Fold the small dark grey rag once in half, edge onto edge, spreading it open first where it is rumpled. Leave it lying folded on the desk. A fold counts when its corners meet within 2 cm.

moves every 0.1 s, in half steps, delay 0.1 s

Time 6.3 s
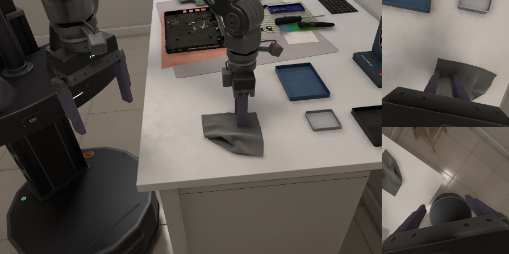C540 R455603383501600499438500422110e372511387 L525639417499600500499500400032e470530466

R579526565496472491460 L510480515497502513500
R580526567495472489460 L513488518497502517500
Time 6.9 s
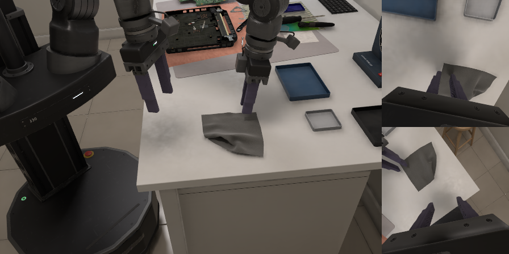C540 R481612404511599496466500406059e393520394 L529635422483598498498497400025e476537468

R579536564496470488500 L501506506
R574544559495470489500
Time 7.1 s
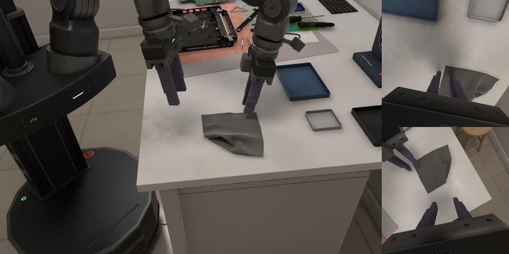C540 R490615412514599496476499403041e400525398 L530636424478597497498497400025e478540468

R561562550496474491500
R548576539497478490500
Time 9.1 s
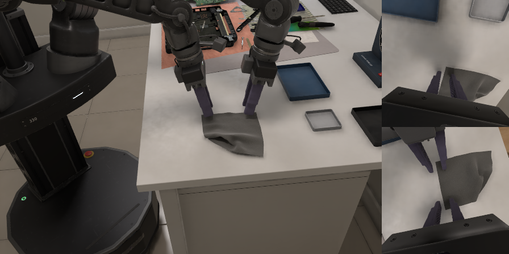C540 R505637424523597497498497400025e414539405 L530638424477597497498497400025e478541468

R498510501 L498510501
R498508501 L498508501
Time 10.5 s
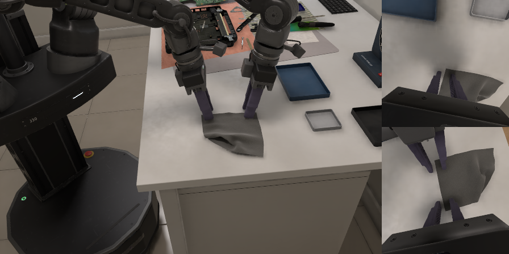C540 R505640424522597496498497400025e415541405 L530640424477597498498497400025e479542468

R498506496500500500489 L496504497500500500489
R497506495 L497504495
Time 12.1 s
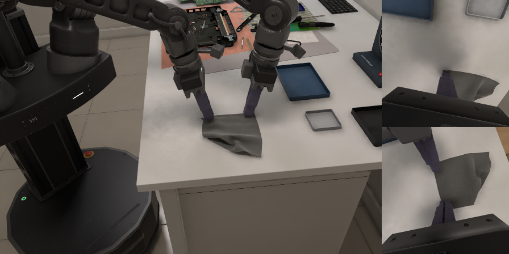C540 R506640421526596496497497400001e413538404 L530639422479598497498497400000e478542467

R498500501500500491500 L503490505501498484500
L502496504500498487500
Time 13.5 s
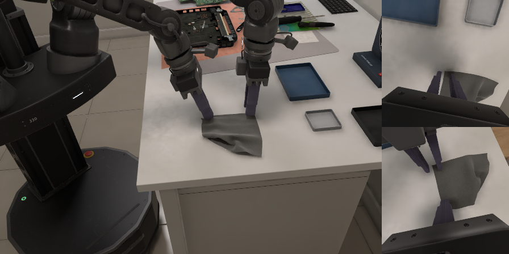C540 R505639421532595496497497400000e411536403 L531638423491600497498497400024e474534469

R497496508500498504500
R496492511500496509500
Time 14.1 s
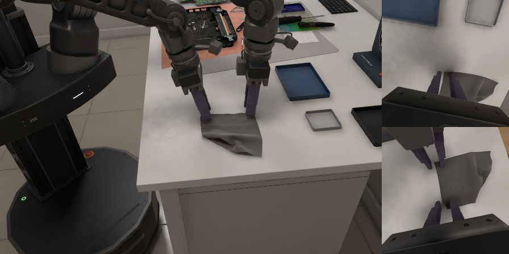C540 R503638423524597497501497400025e412538403 L532638423491600497498497400024e474534469

R490498498
hold
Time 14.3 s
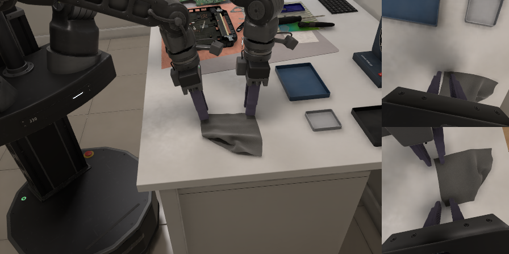C540 R502638422520598498503497400025e413539403 L531638423491600497498497400024e474534469

hold
hold
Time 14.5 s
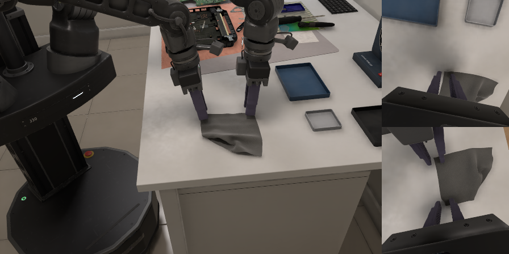C540 R502638422519598498503497400025e413539403 L531638423491600497498497400024e474534469

R500500500 L496500500500498500500
R501504502500502500500 L495504498500492500500
R501506502 L495506498500492500500
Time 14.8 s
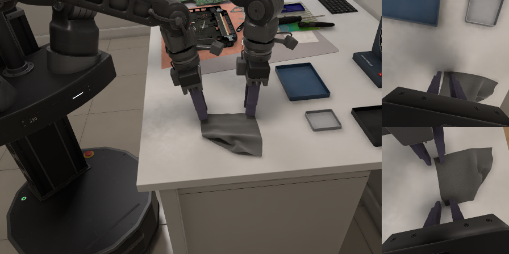C540 R502638422519598498503497400025e413539403 L531638423491600497498497400024e474534469

R498508501 L495508498
R498508501 L496510500
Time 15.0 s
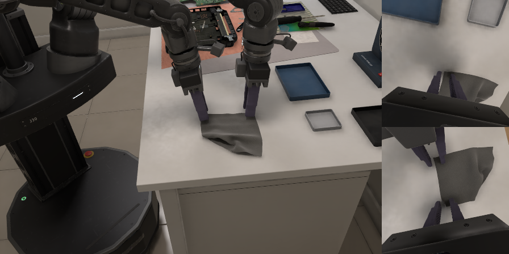C540 R502639423519598498502497400025e414540403 L531639423491600497502497400024e474534469

R497510499 L496510502
R497510499 L498508501
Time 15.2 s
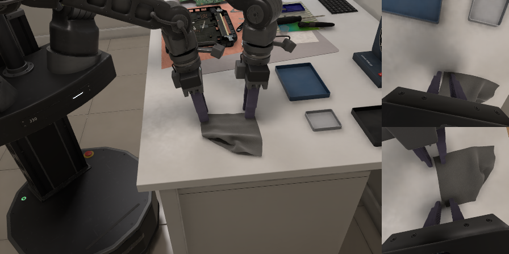C540 R502640423519598498502497400025e414540403 L531640423491600497502497400024e474535469

R498498501 L498498501
hold
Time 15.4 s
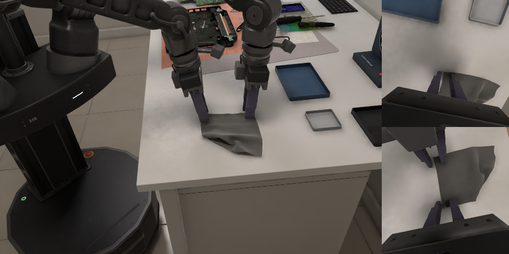C540 R502640423519598497502497400025e414540403 L531640423491600496502497400024e475535469

hold
R497498499
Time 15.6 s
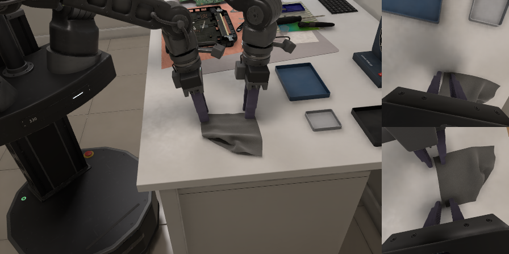C540 R502640423519598497502497400025e414540404 L531640423491600497502497400024e475535469

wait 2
R497500499
R497502499 L497500499
R498506496500500500495 L496502497500500500495
R498508496 L498504496
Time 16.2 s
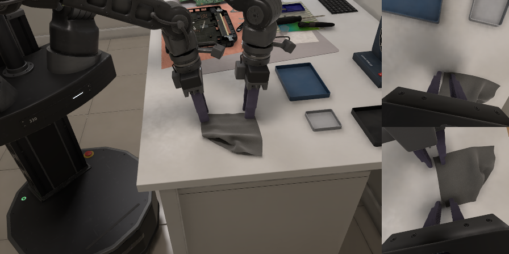C540 R502640423519598498502497400025e414540403 L531640423491600496502497400024e475535469

R498510496500500500490 L497504495500500500490
R499510494
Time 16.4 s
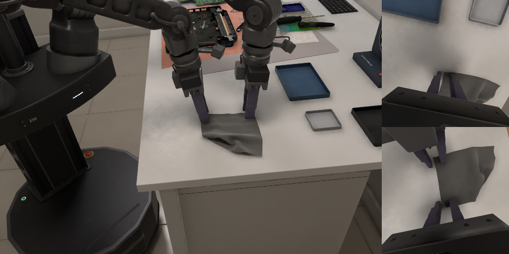C540 R502640423519598498502497400025e414540403 L531640423491600497502497400024e475535469

R498508492500500500487 L498506496502500499494
R497508495 L498504496
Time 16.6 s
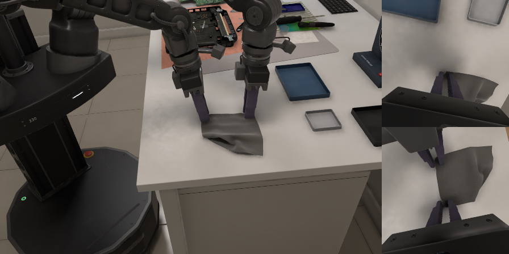C540 R503640422519598497502497400015e414540403 L531640422491600496502496400014e475535469

R496508496500500500495 L497504495500500500495
R496506493500500500495 L496504493500500500495
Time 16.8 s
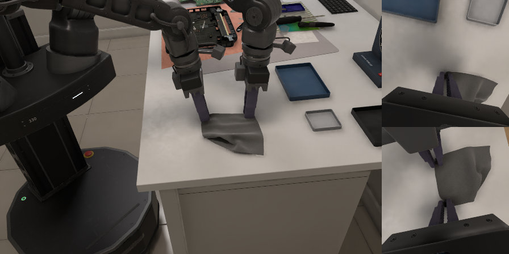C540 R503640421519598497502497400010e414540403 L531640422492600497502497400009e475535468

R496506493 L497504495
L497506495
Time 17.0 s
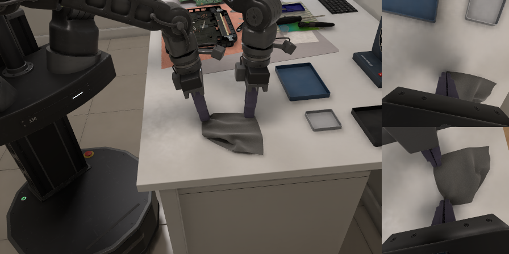C540 R503640421519598497502497400002e414540403 L531640421492600497502497400001e474535468

L497504495
R496506496
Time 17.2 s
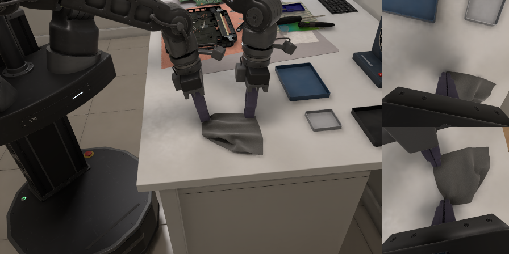C540 R503640420519598497502497400002e414540402 L531640421492600497502497400001e475535467

hold
hold
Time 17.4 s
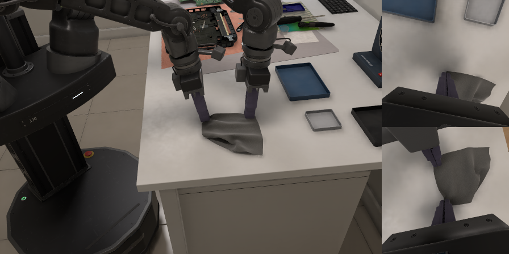C540 R503640420519598497502497400002e414540402 L531640420492600497502497400000e475536467

hold
R497496495 L496494497
R496484493 L496484496
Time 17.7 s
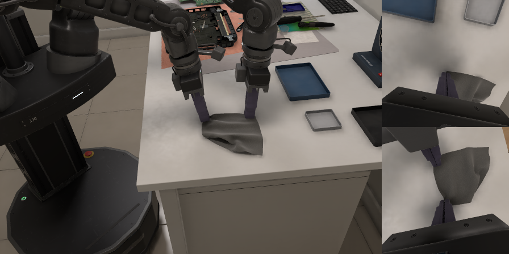C540 R503640420519598497502497400002e414540402 L531640420492600497502497400000e475536467

R497476495 L496474496
R496476497 L496474496
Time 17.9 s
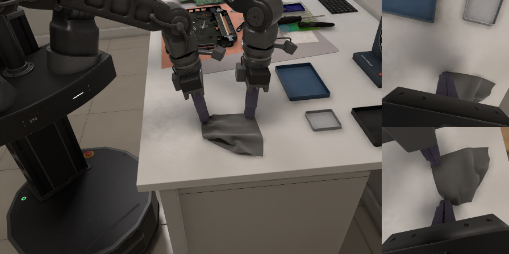C540 R503639419519598497502497400002e413540402 L531639420492600497502497400000e474535467

R497484499 L498484496
hold
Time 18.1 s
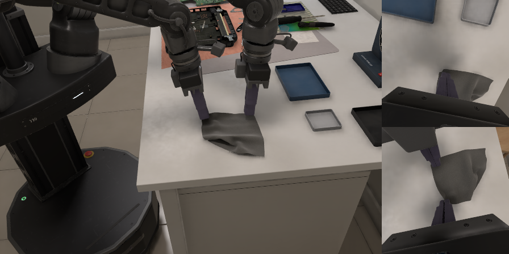C540 R502636419519598497502497400002e413538401 L531636419492600497502497400000e474534467

hold
R498502501500500496500 L499498503499500498528
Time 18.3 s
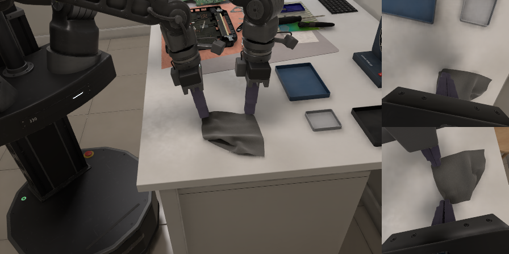C540 R502636419519598497502497400002e412538401 L531636419492600497502497400000e473534467

R496504502501500493500 L498500505500500496500
R496506502500500491500 L500502509499500494500
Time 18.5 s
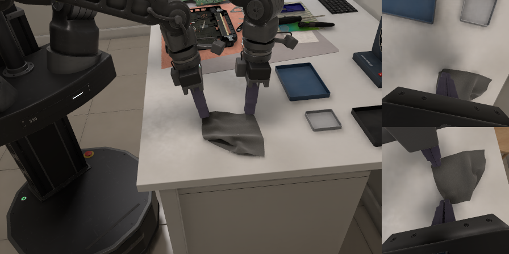C540 R502636419520598497502497400002e412538401 L531636419492600497502497400000e473534468

R498508501499500489500 L500504509498500492500
R499508503499500489500 L501504511498500492500
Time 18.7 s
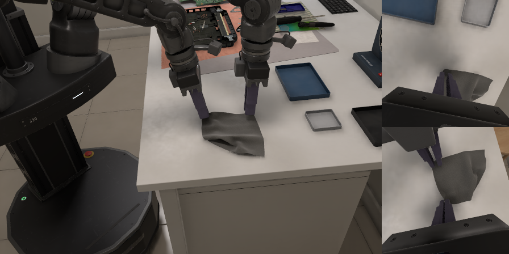C540 R502637419523597497502497400002e411536401 L531636420494600496502496400013e473533468

R496506502500500491500 L501504511498500492500
R496502502 L500502509499500494500
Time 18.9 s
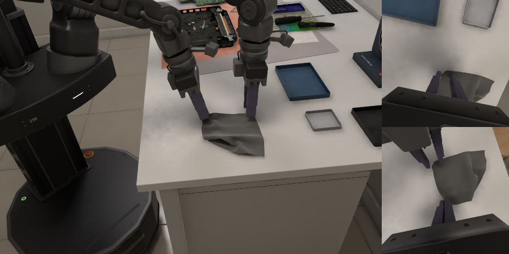C540 R502638419527596497502496400002e410535401 L531637421497600496502496400028e472531469

L500500504
hold
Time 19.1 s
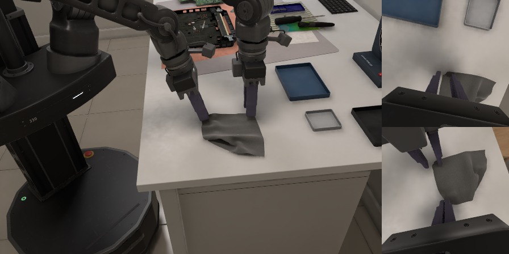C540 R502638420529596497502497400002e410534401 L532638423500600495502495400028e471530470

hold
hold
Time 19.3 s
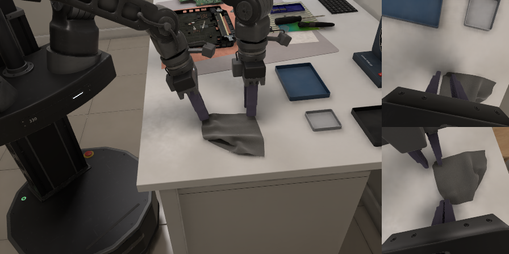C540 R502638420529596497502497400002e410534401 L532638423500600495502495400028e471530470

hold
L496502500
L496508500
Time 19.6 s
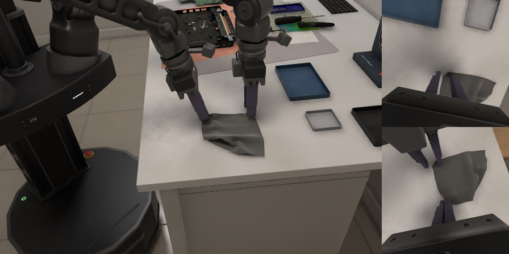C540 R502638420529596497502497400002e410534401 L532638423500600495502495400028e471530470

L496510500
L498510501
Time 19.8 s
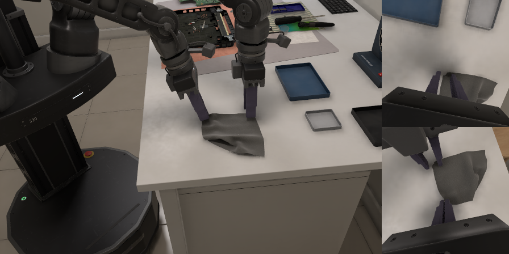C540 R502638420529596497502497400002e410534401 L532639423500600495502495400028e471530470

L498508501
L498508501
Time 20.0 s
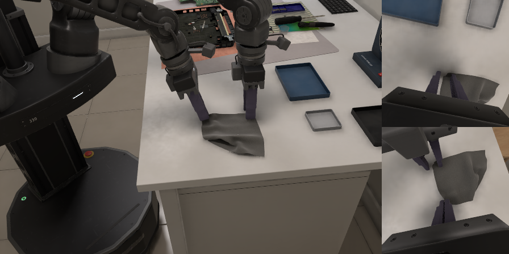C540 R502638420529596497502497400002e410534401 L532641423500600495502495400028e472531470

L497510499
L497498499
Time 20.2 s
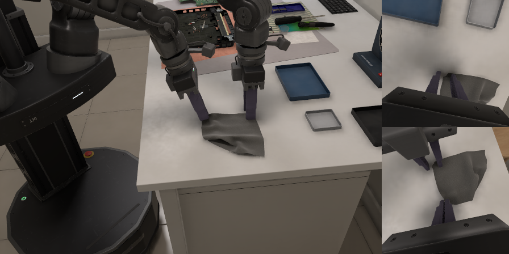C540 R502638420529596497502497400002e410534401 L532641423500600495502495400028e472531470

hold
hold
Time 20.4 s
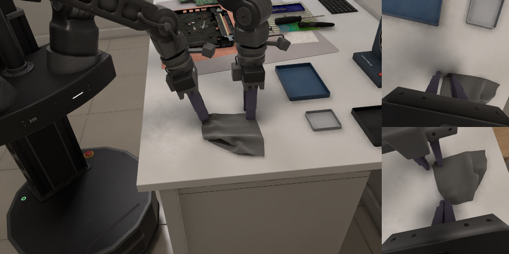C540 R502638420529596497502497400002e410534401 L532641423500600496502496400028e472531470

hold
hold
hold
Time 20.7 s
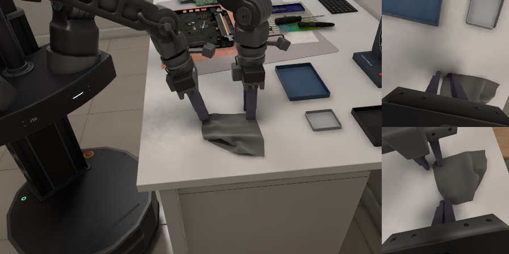C540 R502638420529596497502497400002e410534401 L532641423500600495502495400028e472531470

hold
L497500499
L498502496501500497494
hold
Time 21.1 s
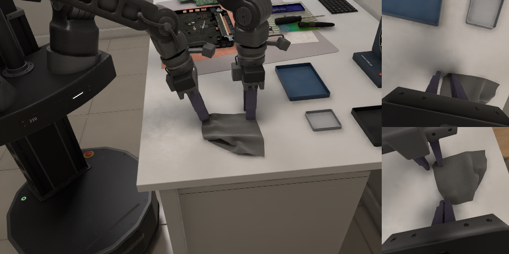C540 R502638420529596497502497400002e410534401 L532641423500600496502496400028e472531470

L497502495500500500487
L499502494
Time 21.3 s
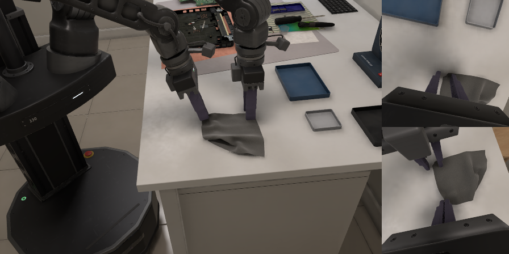C540 R502638420529596497502497400002e410534401 L532641423501600496502496400028e472531469

L498502492498500501482
L496502493
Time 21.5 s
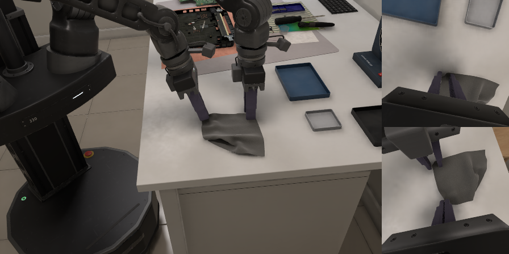C540 R502638420529596497502497400002e410534401 L532641422500600496502496400017e472531469

L498504496500498500494
L497504495500500500495
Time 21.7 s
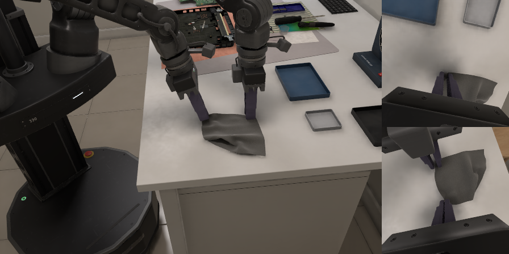C540 R502638420529596497502497400002e410534401 L532641421500600496502496400007e472531469

L497504495
L497506495
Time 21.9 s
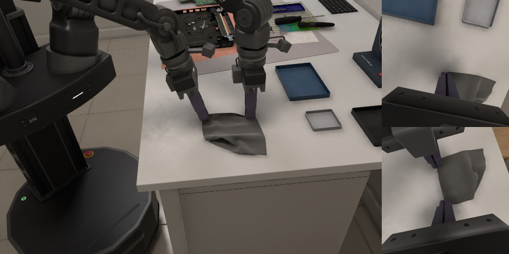C540 R502638420529596497502497400002e410534401 L532641420500600496502496400003e472532468

L498506496500500500495
hold
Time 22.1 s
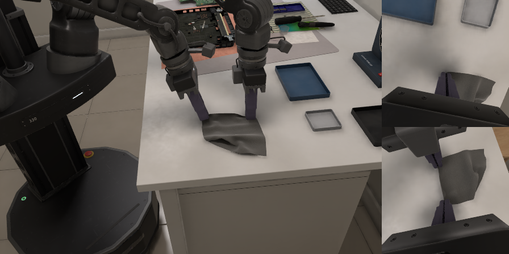C540 R502638420529596497502497400002e410534401 L532641420500600496502496400002e472532468

hold
R493482504502500499500 L491486504502498499500
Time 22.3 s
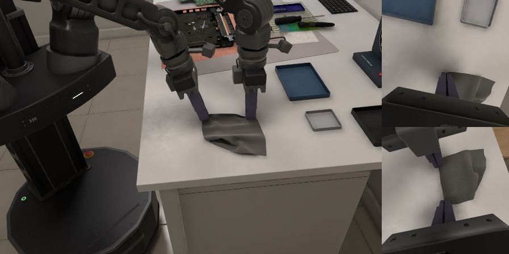C540 R502638420529596497502497400002e410534401 L532641420500600495502495400002e472532468

R488466508504498500500 L487466509503498501500
R481450512507498501500 L482446513501498502500
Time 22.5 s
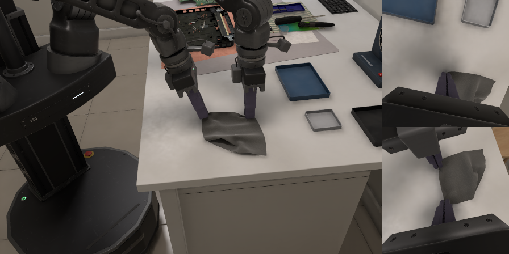C540 R502636420529596498502498400002e409533401 L531639420500600496502496400002e472531468

R479442512509498500500 L478438515502498504500
R478440513509498500500 L477434516503498505500
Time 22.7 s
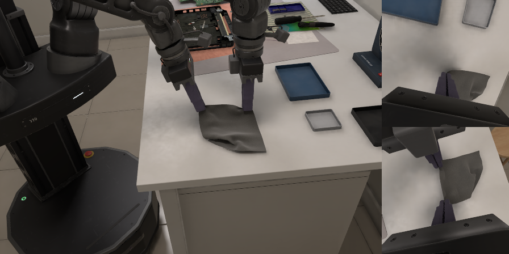C540 R500632421529596501503500400002e406531400 L530634421500600496503496400002e469528470

R478438515509498500500 L478434518504498504500
R477440516510498502500 L478436518504498504500
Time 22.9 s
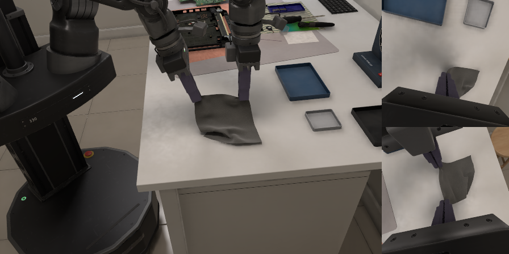C540 R498624423529595505504504400002e403527398 L527625423498600497504497400002e467525472

R477440516510498502500 L475438517503498505500
R475440517509496500500 L476438519503498505500
